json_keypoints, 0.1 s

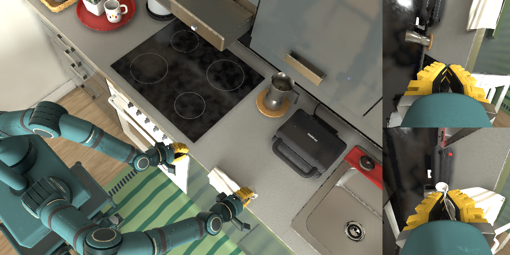R 563 -651 1063, 92 -12 -37, -39 -23 -89, 0. L 542 -356 993, 85 -34 -41, -47 -9 -88, 0. Camera 170 -710 2226, 34 30 -89, 71 -71 3
{"right": {"points": [452.2, -636.1, 1107.3, 566.7, -648.4, 1072.0, 558.8, -653.2, 1053.9]}, "left": {"points": [440.1, -315.6, 1042.6, 536.9, -357.2, 984.3, 546.2, -355.4, 1002.0]}}

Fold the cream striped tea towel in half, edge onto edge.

{"right": {"points": [452.4, -651.9, 1067.2, 566.5, -665.5, 1031.1, 558.7, -667.4, 1012.8]}, "left": {"points": [446.4, -320.0, 1045.5, 542.3, -359.1, 984.2, 551.1, -360.7, 1002.1]}}
